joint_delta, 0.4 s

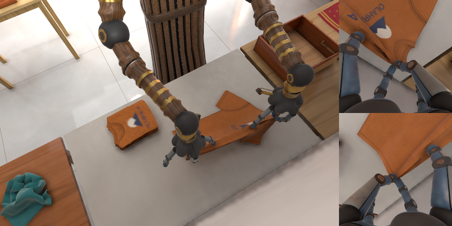R joints 40 33 -68 68 28 -77 18, 723 -254 909, 11 1 -99, 99 4 11, 0, tips 0 -8 179, 115 0 177, 0 11 179, -116 0 177. L joints -3 19 -4 71 0 -83 9, 708 180 910, 11 1 -99, -99 -3 -11, 0, tips 0 9 179, 115 0 177, 0 -10 179, -115 0 177. Torso joints 670. Base. Camera 944 -361 1855, -42 9 -90, 35 93 -7

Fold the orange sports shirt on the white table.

R489511508509496503505500t500524483i501500500m500466476r500500500 L503501503522497500503500t500475483i500500500m500534474r500500500
